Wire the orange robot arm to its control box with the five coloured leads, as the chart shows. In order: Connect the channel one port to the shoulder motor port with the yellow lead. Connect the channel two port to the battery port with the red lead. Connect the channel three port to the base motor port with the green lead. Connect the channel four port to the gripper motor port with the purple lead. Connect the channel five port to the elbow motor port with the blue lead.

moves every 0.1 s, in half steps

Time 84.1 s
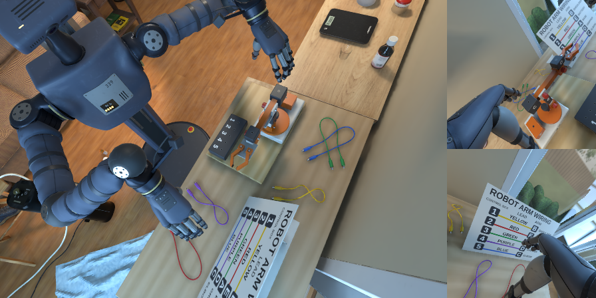C566 R452652276500600500562500421096t515488623i521606624m504606625r487607622l472604602e367641278 L510644380500600500438500579096t515512623i521394624m504394625r487393622l472396602e483644462

hold
Lm500502500
Li498500500m500519499r500511501l500502501
Li496500500m500544485r500542494l502524507
Li495500500m502554462r502563467l506554496
Lm502539457r503549448l507560468
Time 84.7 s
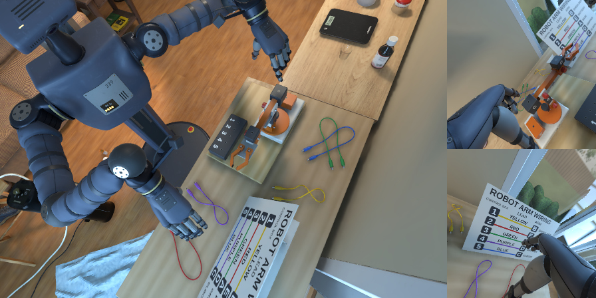C566 R452652276500600500562500421096t515488623i521606624m504606625r487607622l472604602e367641278 L510644380500600500438500579080t515512623i517394624m504440608r488440612l475425609e483644462

Li498500500m502516471r502521458l505537455
Ll501510466
Lm500501494
Lm500500495r500500498l500498495
Rm500498500 Lr500500498l500499497
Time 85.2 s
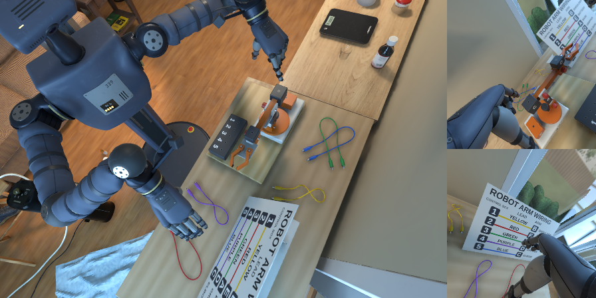C566 R452652276500600500562500421096t515488623i521606624m504606625r487607622l472604602e367641278 L510644380500600500438500579072t515512623i515394624m506456575r490460569l478461561e483644462

Ri498500500m500481499r500489501l500498501 Lr500500498l501500498
Ri496500500m500456485r500458494l502476507 Lr500500498
Ri495500500m502446462r502437467l506446496
Rm502461457r503451448l507440468
Ri498500500m502484470r502479458l505464455 Lr500499499
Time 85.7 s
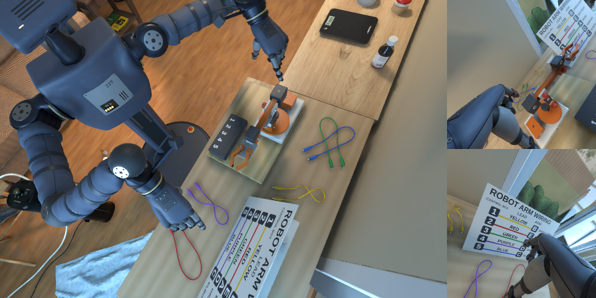C566 R452652276500600500562500421073t515488623i516604624m505547590r489542589l477548596e367641278 L510644380500600500438500579072t515512623i515394624m506456574r490461567l479461560e483644462

Rl501490466
Rm500499494
Rm500500496r500500498l500501495
R500496500r500500498l500501497 L500494500
R500484500r500500498l501500498e500484500 L500482500e500484500
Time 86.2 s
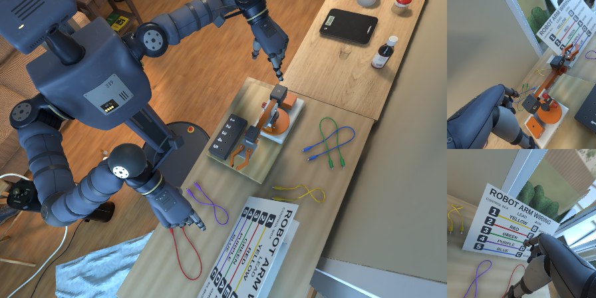C566 R452651276500600500562500421072t515488623i515606624m506544575r490539569l478539560e367641278 L510643380500600500438500579072t515512623i515394624m506456574r490460567l479461560e483643462

R498466500r500500498l501500499e500466500 L500468500e500472498
R498452500e500454500 L498454500e500452502
R498446500e502452500 L498446500e492424515
R500450500r500501499e502452500 L500448500e493432511
R500454500e500456500 L500454500e498450504
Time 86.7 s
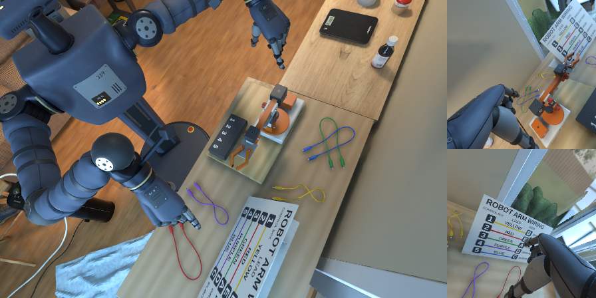C566 R452638276500600500562500421072t515488623i515606624m506544575r490540567l479539560e367629278 L510630380500600500438500579072t515512623i515394624m506456574r490460567l479461560e482628464

R500458500e500458500 L500458498e502462496
R500458500e500456500 L500456498e500458498
R500458500e500456500 L500456500e502460498
R498464500e498462500 L498464500e505478491
R498478500e498474498 L498478500e508500485
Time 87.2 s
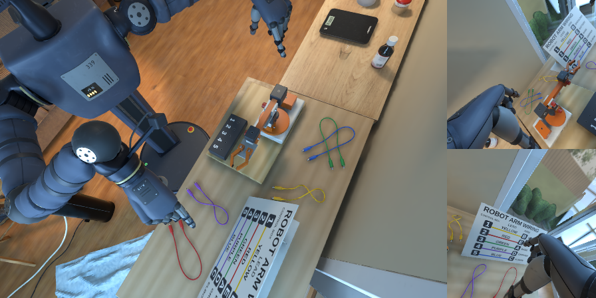C566 R452627276500600500562500421072t515488623i515606624m506544575r490540567l479539560e367618278 L510619380500600500438500579072t515512623i515394624m506456574r490460567l479461560e483618463

hold
hold
hold
hold
hold
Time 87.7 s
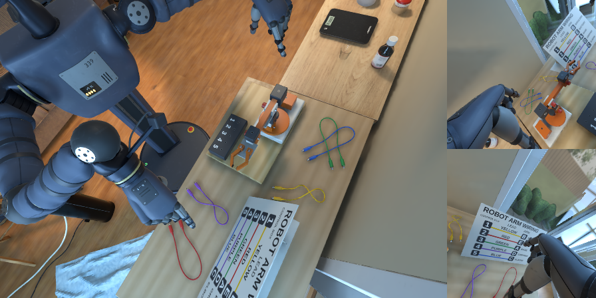C566 R452627276500600500562500421072t515488623i515606624m506544575r490540567l479539560e367616278 L510619380500600500438500579072t515512623i515394624m506456574r490460567l479461560e483619462

L500500500 B500500502
B500500508
B500500519
B500500530
R503498506 L499498506 B500500540
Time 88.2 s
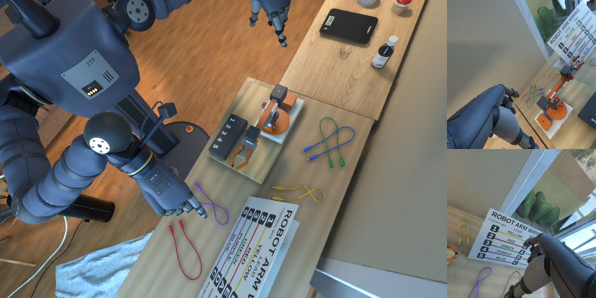C566 R460627283500600500567500425072t515488623i515606624m506544575r490540567l479539560e373616278 L511619390500600500433500574072t515512623i515394624m506456574r490460567l479461560e480619468

B500500548
B500500556
L500500502 B500500563
B500500569
R500500502 B500500573
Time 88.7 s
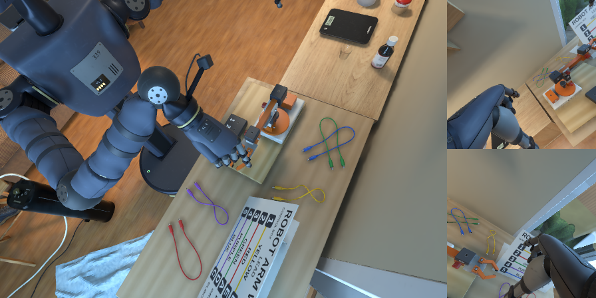C566 R484627310500600500582500443072t515488623i515606624m506544575r490540567l479539560e399616285 L508619426500600500418500557072t515512623i515394624m506456574r490460567l479461560e462620493

B500500577
B500500579
B500500579
B500500578
B500500576
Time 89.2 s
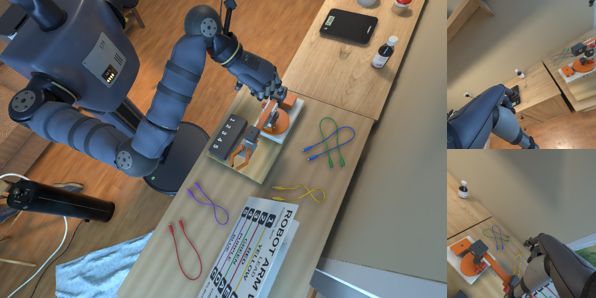C566 R504627351500600500595500470072t515488623i515606624m506544575r490540567l479539560e430616302 L493619469500600500405500530072t515512623i515394624m506456574r490460567l479461560e429620519

B500500572
B500500567
B500500561
B500500554
B500500545
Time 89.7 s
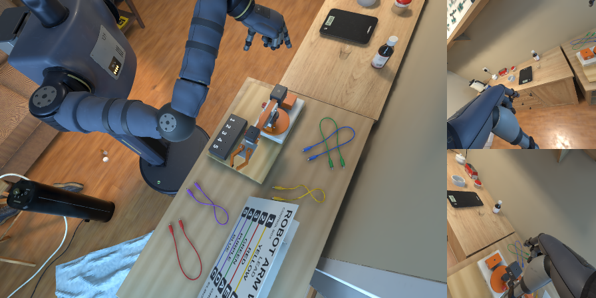C566 R511627386500600500600500493072t515488623i515606624m506544575r490540567l479539560e452616322 L473619498500600500400500507072t515512623i515394624m506456574r490460567l479461560e397620532

R500498496 B500500536
L502500496 B500500526
R500500496 B500500515
R501500494 L502498496 B501500506
B509500501
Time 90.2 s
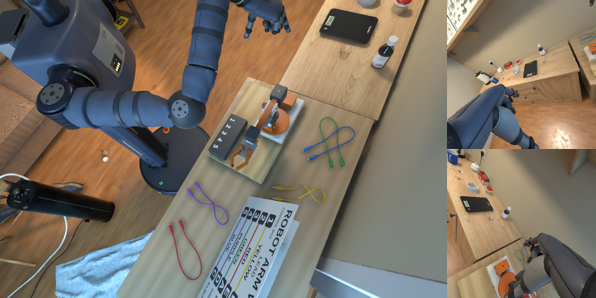C566 R511627396500600500600500500072t515488623i515606624m506544575r490540567l479539560e458616330 L466619506500600500400500500072t515512623i515394624m506456574r490460567l479461560e385619535

R500500498 B522500499
R506504501 B535500499
B547500500
B555500500
B559500500
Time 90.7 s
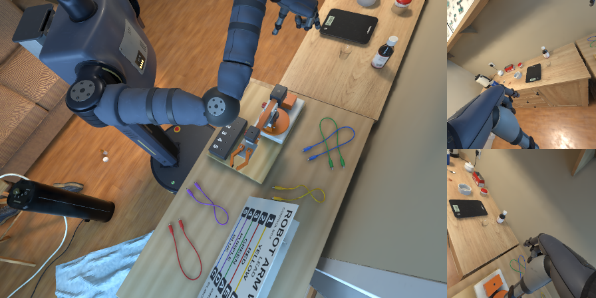C566 R535627396500600500600500500072t515488623i515606624m506544575r490540567l479539560e478616330 L490620506500600500400500500072t515512623i515394624m506456574r490460567l479461560e405619535

B558500501
B554500501
B547500500
B537500500
B523500500
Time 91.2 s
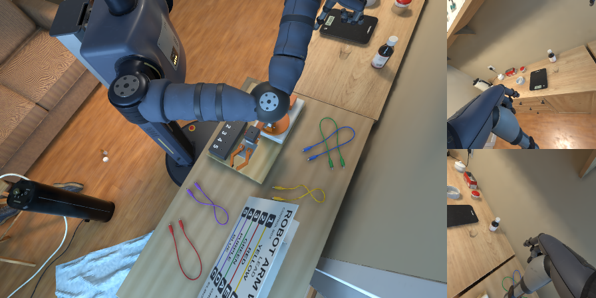C566 R561628396499600500600501500072t515488623i515606624m506544575r490540567l479539560e506616330 L516620506499600500400499500072t515512623i515394624m506456574r490460567l479461560e432619535

hold
B501500494
B499500485
B499500473
L509504495 B500500463
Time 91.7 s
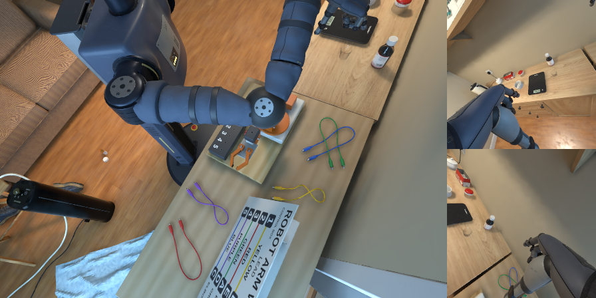C566 R560627388500600500600500494072t515488623i515606624m506544575r490540567l479539560e505616326 L521619500500600500400500506072t515512623i515394624m506456574r490460567l479461560e440619534

R507504495 B500500454
R501502494 B500500446
L496496498 B500500439
B500500433
R500500498 B500500428
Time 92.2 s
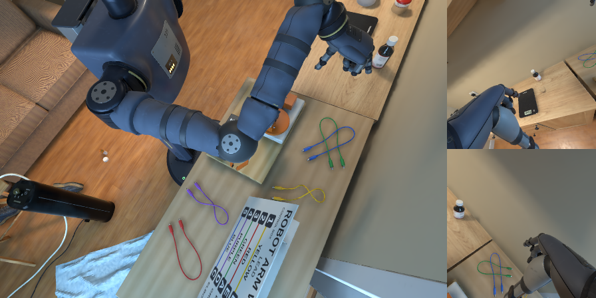C566 R554627353500600500596500472072t515488623i515606624m506544575r490540567l479539560e488617307 L542619471500600500404500528072t515512623i515394624m506456574r490460567l479461560e468618525

B500500424
R500500498 B500500422
L498498498 B500500421
B500500421
R498498500 B500500423
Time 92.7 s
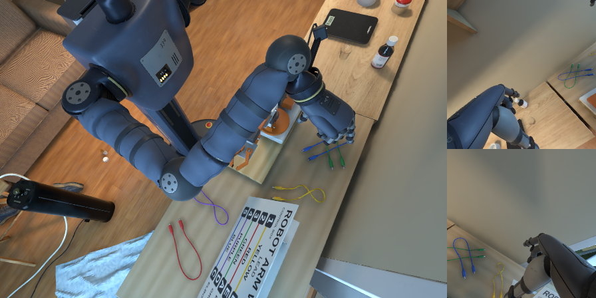C566 R535627312500600500583500445072t515488623i515606624m506544575r490540567l479539560e458617288 L558619428500600500417500555072t515512623i515394624m506456574r490460567l479461560e503617501

B500500426
B500500430
B500500436
B500500444
B500500452
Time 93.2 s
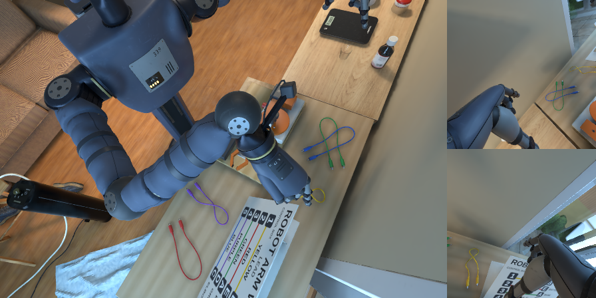C566 R511627283500600500568500426072t515488623i515606624m506544575r490540567l479539560e428617279 L561619391500600500432500574072t515512623i515394624m506456574r490460567l479461560e526617474

R502500504 L500500504 B500500461
B500500470
B500500480
B500500490
R502498502 L500500504
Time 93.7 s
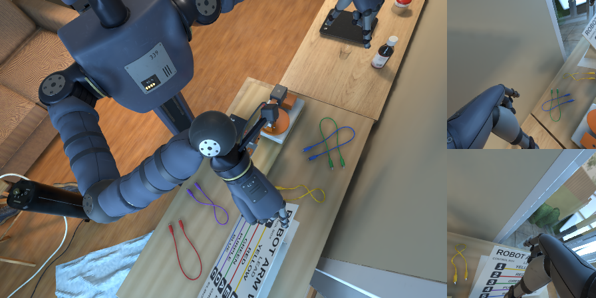C566 R501627276500600500561500421072t515488623i515606624m506544575r490540567l479539560e416617277 L560619378500600500439500579072t515512623i515394624m506456574r490460567l479461560e534618462

hold
hold
L500498500
hold
hold
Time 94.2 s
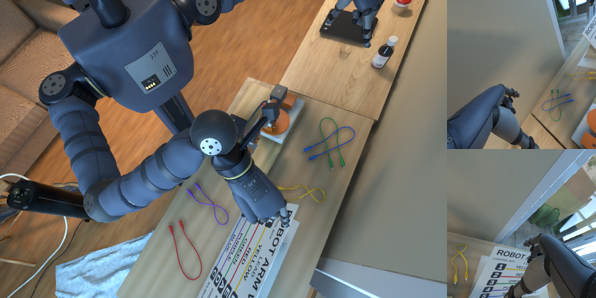C566 R501627276500600500561500421072t515488623i515606624m506544575r490540567l479539560e417616278 L560619379500600500439500579072t515512623i515394624m506456574r490460567l479461560e534619461

hold
R499492494497498494500t500502500i500499500 L511498493494496497500t500498500i500501500
R494482485492498485500t500510502i500491502 L526494485486490496500t500490502i500509502
R487468474487496474500t500513501i500488501 L543488473477484493500t500487501i500512501
R482456464482492466500t500513499i500485496 L561484463467478488500t500487499i500515496
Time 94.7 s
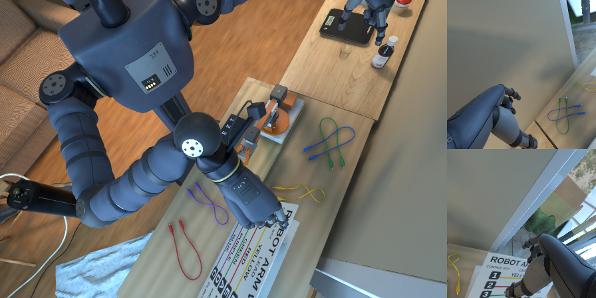C566 R500622272514599492562485423055t515499625i515594625m506544575r490540567l479539560e412618275 L568617374504599487432512572055t515501625i515406625m506456574r490460567l479461560e534621460

R477446455475490459500t500511493i500488491 L578480453457470485500t500489493i500512491
R471440450467488454500t500512486i501487483 L587478444451466484500t500488486i501513483
R465440454461486455500t501511485i501489487 L587474440448470482500t501489485i501511487
R459444457458486459500t501511489i501490493 L581472439446474478500t501489489i501510493
R454450464454486464500t501512495i501490499e403526485 L574468438444478476500t501488495i501510499
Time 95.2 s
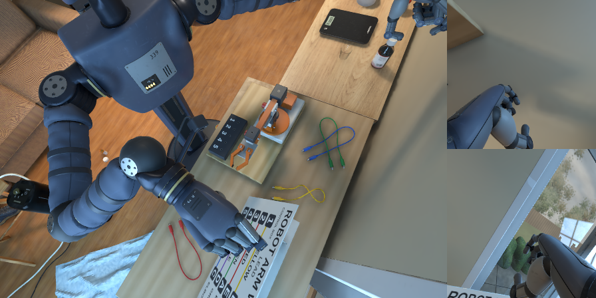C566 R493605259553578465555438445026t516518608i517573608m506544575r490540567l479539560e390625268 L591610357527581448422550537025t516482608i517427608m506456574r490460567l479461560e537634451

R451458472449484470500t500507498i500495500e404528493 L564464435445486472500t500493498i500505500
R448468482446482476500t500503499i500496499e403534501 L544466431445496470500t500497499i500504499
R447478488444482481500e403532507 L523472422449506468500
R446492496443480487500i500498500e398524512 L498482413456518467500i500502500
R445502502445478492500t501503500 L476490409461526467500t501497500
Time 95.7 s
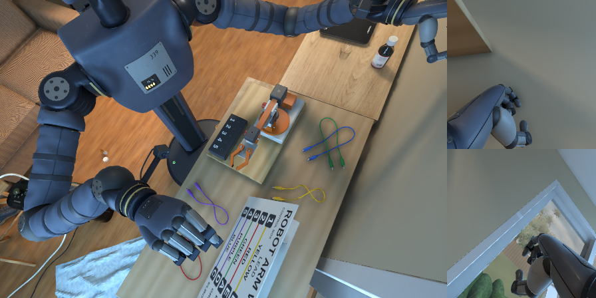C566 R480598255570546446548413489018t517523606i517568607m506544574r490540567l479539560e363632269 L599601337540544419438578512017t516477606i517432607m506456574r490460567l479461560e535653432

R447514508444476496500t500501500i500498500r500500499 L456504408471534471500t500499500i500502500r500500499
R448524514446474500500t500506498i501493497m500500497r500500497l500500498 L440518411481540474500t500494498i501507497m500500497r500500497l500499498
R451534521447472504500t500501500i500499500m500500499r500500499l500500499 L432530422490540479500t500499500i500501500m501500500r500500499l500499500
R453542523451472508500i500502501m500500501r500500501l500500501 L429538432498540486500i500498501m500500501r500500501
R455552521454472511500l500500501 L431546438505538489500l500500501
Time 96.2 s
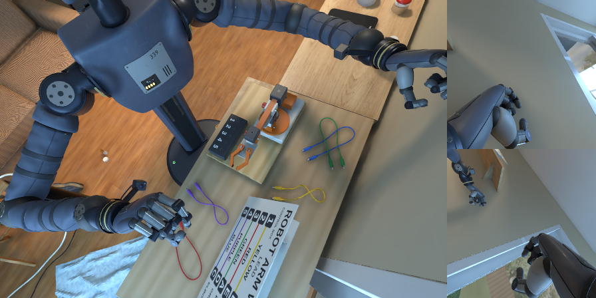C566 R467604259583520448545422544013t517527606i517566608m506544573r490540566l479539559e340636277 L582606314515524404461590517013t517473606i517434608m507457574r490460565l479461559e538649431

R455558521456472513500 L434552444509536489500e529422513
R455566523458470517500 L431558448513536491500
R453574525457468521500 L425568451519538492500
R449582526457466523500 L426576459523536495500
R445586526459464525500 L427584466529534495500
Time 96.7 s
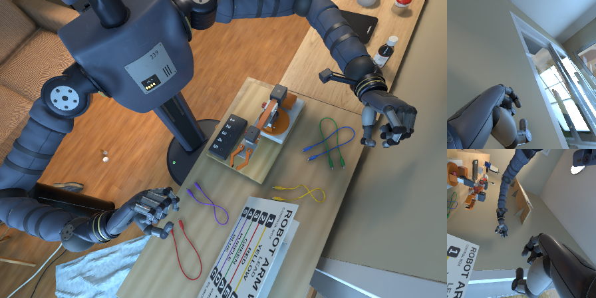C566 R453625269594518469535461585014t517526606i518567608m506544574r490540566l479539560e326634285 L559626299483540410479588543014t517474606i518433608m506456574r490460566l479461560e544632429

R443590526463462528500 L429588470533532496500
R443594524466462530500 L431590472535532496500
R447590522470464531500 L433592474536530498500
R454578517474468529500 L436594479541528497500
R464560514479474524500 L439598487543526497500
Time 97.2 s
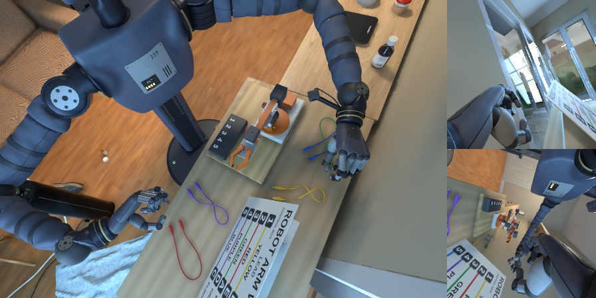C566 R439647276593535491512492599014t517526606i518567608m506544574r490540566l479539560e322629287 L541650294464565433497571570014t517474606i518433608m506456574r490460566l479461560e546620418

R475542509486482517500 L444600498547522495500
R487524507493490509500 L451602508553518494500
L458604517559514493500
L463606520559512493500
L467604520555512492500e478468413
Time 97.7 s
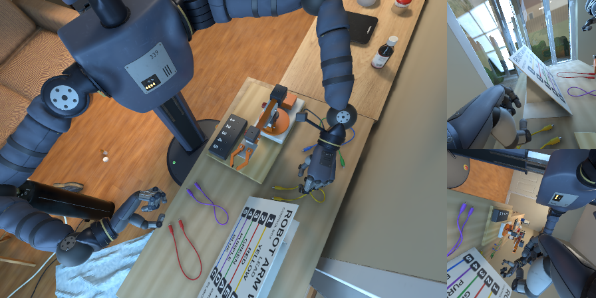C566 R436653278591542497504500600014t517526606i518567608m506544574r490540566l479539560e322629287 L528679298460589479513528595014t517474606i518433608m506456574r490460566l479461560e544607399

R500500498 L470600517547510493500e480502429
L478592514535506496500e488536450
L485580510521504496500e493548471
L493562505508502497500e496542483
Re500506500 L498544502e495534489
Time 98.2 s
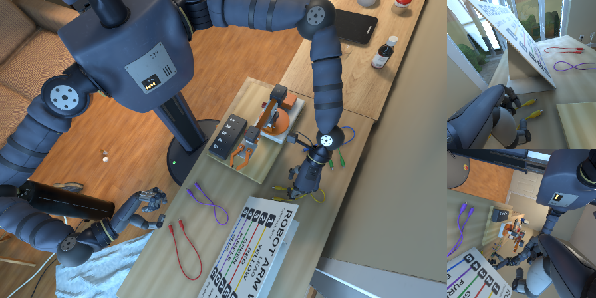C566 R436653277591542497504500600014t517526606i518567608m506544574r490540566l479539560e322629286 L523704303463593507519500598014t517474606i518433608m506456574r490460566l479461560e540615387

L500528500502500500500
L498514500
L498506500
hold
hold
L490508503
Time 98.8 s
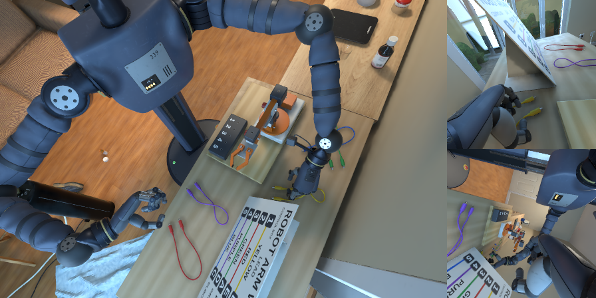C566 R436653277591542497504500600014t517526606i518567608m506544574r490540566l479539560e322629287 L523707303463593508520500598014t517474606i518433608m506456574r490460566l479461560e540618386

L479520506498498500500
L469530510
L465534510500496500500
L475532507
L489524505
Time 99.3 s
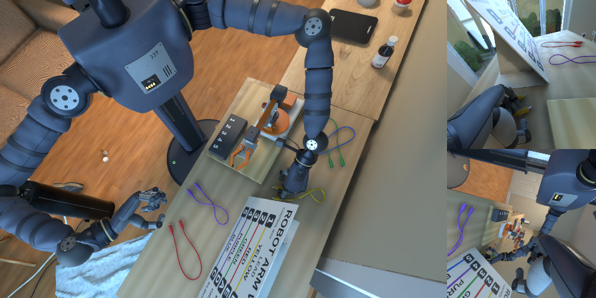C566 R436653277591542497504500600014t517526606i518567608m506544574r490540566l479539560e322629287 L516714305463593507517500598014t517474606i518433608m506456574r490460566l479461560e540621386

L497516506
L501512508
L503506508
L501502506
L500502504
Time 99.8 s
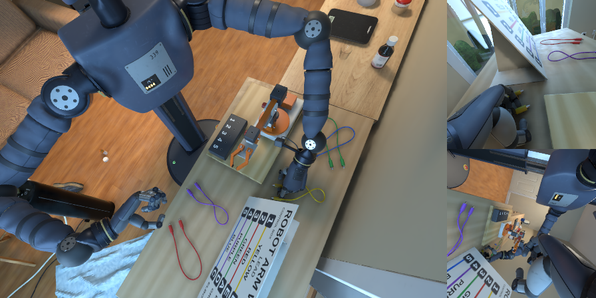C566 R436653277591542497504500600014t517526606i518567608m506544574r490540566l479539560e322629287 L516717306463593506517500598014t517474606i518433608m506456574r490460566l479461560e540623387

hold
hold
Lt500496500i500504500
Lt500495500i500505500
Li500505500
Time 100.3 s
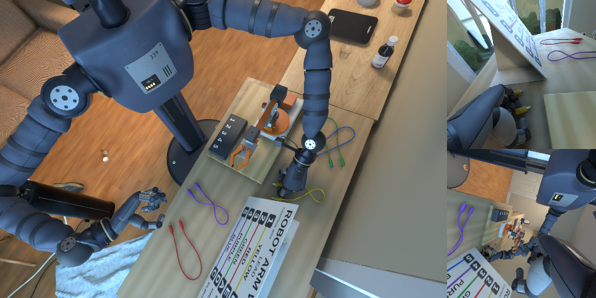C566 R436653277591542497504500600014t517526606i518567608m506544574r490540566l479539560e322629287 L516717306463593506517500598010t517471606i518436608m506456574r490460566l479461560e540623387

Li500505500
Li501505500
Lt501498500i501505500
Lt501497500i501505500
L500502500t500496500i500505500
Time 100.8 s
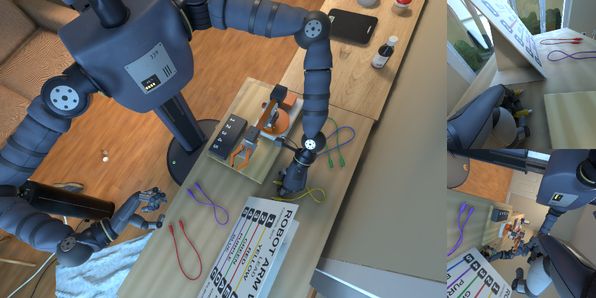C566 R436653277591542497504500600014t517526606i518567608m506544574r490540566l479539560e322629287 L516717306463593506517500598003t518467606i519443608m506456574r490460566l479461560e540623387

Lt500499500i500501499
Lt500498499i500503498m500500499r500500499l500500499
Lt500496497i501505496m500500497r500500497l500500497
L500500500t501494497i502507496l501500497
Lm500500497r500500497
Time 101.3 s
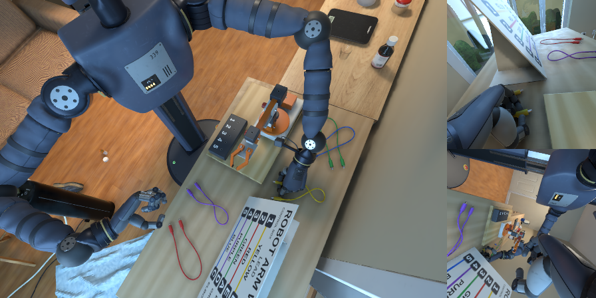C566 R436653277591542497504500600014t517526606i518567608m506544574r490540566l479539560e322629287 L516717306463593506517500598000t518466606i519444607m506456572r490460564l479461557e540623387

Lt501493497i501508497m500500497r500500497l501499498
Lm500500497l501499498
Lm500500497r500500497l500500498
Lm500500497l500500498
Lt501491495i502509495m500500497r500499497l500500498
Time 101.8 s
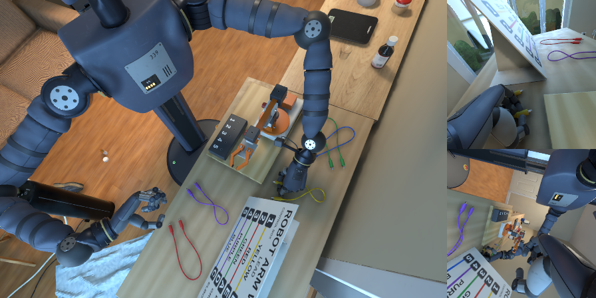C566 R436653277591542497504500600014t517526606i518567608m506544574r490540566l479539560e322629287 L515717306463593506517500598000t518466606i519445608m506456567r490460560l479460554e540623387

R500500500498500500500 L500494500t501486492i503513492m500500497l500499498
L500486502t501485491r500499498l500499498
L500476502t501486493m500499498r500499498
L500466500t501491496i502509496l500499499
R500500502 L500454500496504498500t500493497i501507497m500499499r499499499l500499499
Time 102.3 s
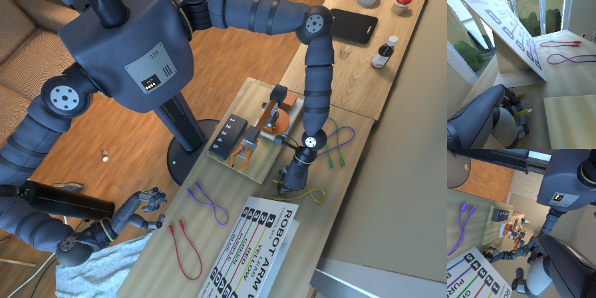C566 R436653277591542497504500600014t517526606i518567608m506544574r490540566l479539560e322629287 L515712306463593506517500599000t518465606i519445608m506455563r490458557l478459551e541619388

L498444504494506495500r499499499
L497432506493510495500i501507496r500498499
L495420506489514493500t501492496i502508495
L493406507485516490500
L493396507481520488500i501507496
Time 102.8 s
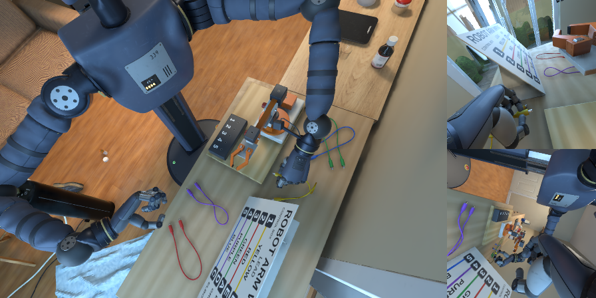C566 R436653277591542497504500600014t517526606i518567608m506544574r490540566l479539560e322629287 L515692307470595501528508596000t518466606i520445608m506455563r490457555l478458551e542605395

L493390509480524486500i501508496
L490384513476528483500t501490495i501509495
L488382513472532481500t501488494i501511493
L486382513470534480500t501487493i501512492
L481384508470536480500t501486492i501514491
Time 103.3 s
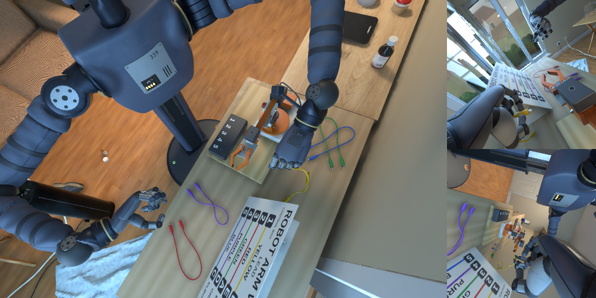C566 R436653277591542497504500600014t517526606i518567608m506544574r490540566l479539560e322629287 L513661310484597483555523580000t518465606i521445608m506455563r490456555l478458551e543592409

L473386503468536478500t502484491i501515490
L466392498466536478500
L461396491466536478500t502486492i503513491
L455400487468536478500t502485492i503514491
L446406482468538478500t501485491i503515490
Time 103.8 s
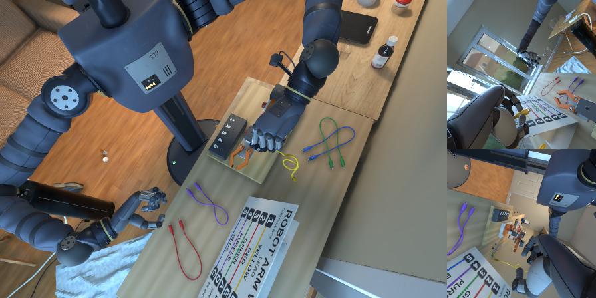C566 R436653277591542497504500600014t517526606i518567608m506544574r490540566l479539560e322629287 L503631308494590456583529548000t518465606i519445608m506455563r490456555l478458551e541587415

L439410473468538478500
L433414468468536478500
L430420464468534478500
L428426462468534480500
L432432464470532482500
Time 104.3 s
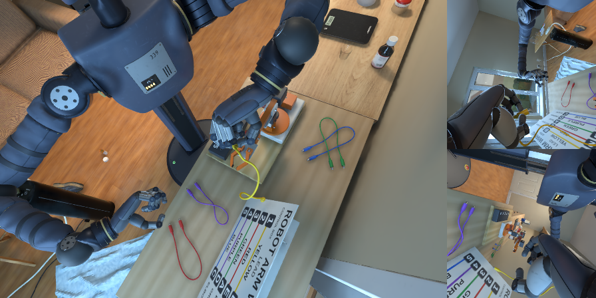C566 R436653277591542496504500600014t517526606i518567608m506544574r490540566l479539560e322629287 L485607298492574433598518508000t518465606i519445608m506455563r490456555l478458551e538581404

L439440467474528483500
L449448472478524485500
L456456477481520488500t501486493i502513491
L464464480485516490500t501485492i503514490
L470470484487514492500t501490494i502511493
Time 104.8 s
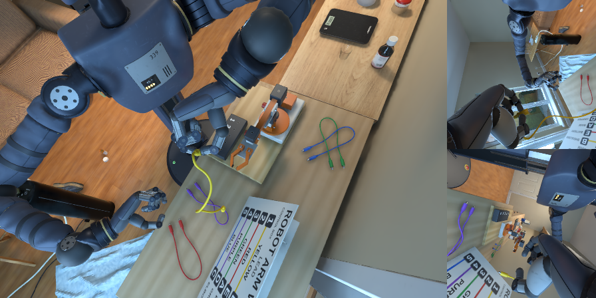C566 R436653277591542496504500600014t517526606i518567608m506544574r490540566l479539560e322629287 L471593290485561422599504485000t518465606i519445608m506455563r490456555l478458551e533578392

L479478490489510495500t500493497i501507496m500500499
L487486492492506497500
L494494497496504498500
L498498500
hold
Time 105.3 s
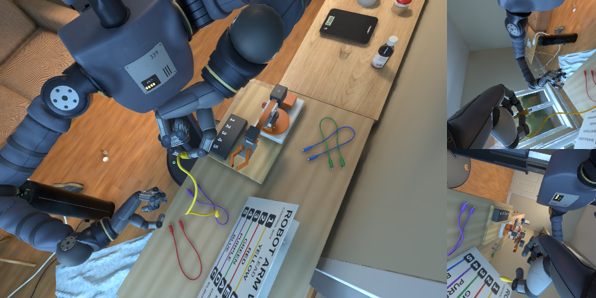C566 R436653277591542497504500600014t517526606i518567608m506544574r490540566l479539560e322629287 L467590289482557420598500478000t518465606i519445609m506455562r490456555l478458551e532577389

hold
hold
hold
hold
hold
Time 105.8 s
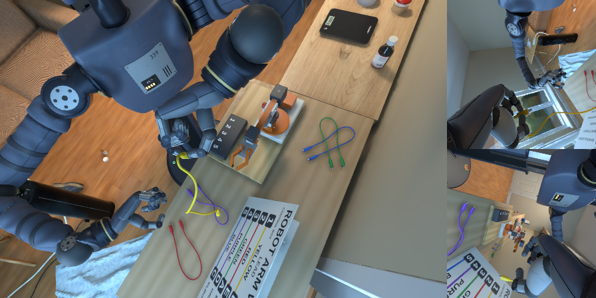C566 R436653277591542497504500600014t517526606i518567608m506544574r490540566l479539560e322629287 L467590289482557420598500479000t518465606i519445609m506455562r490456555l478458551e532577389

hold
hold
hold
hold
hold
